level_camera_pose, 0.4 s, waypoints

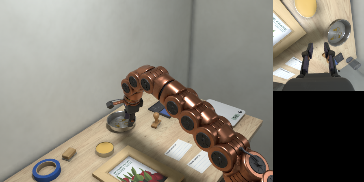R -64 735 1043, -15 95 26, -32 -30 90, 34. Camera 872, -2 49 87, 100 4 0
R484684511485595526468470590034

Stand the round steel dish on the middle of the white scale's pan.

R484696526481593532453463580034
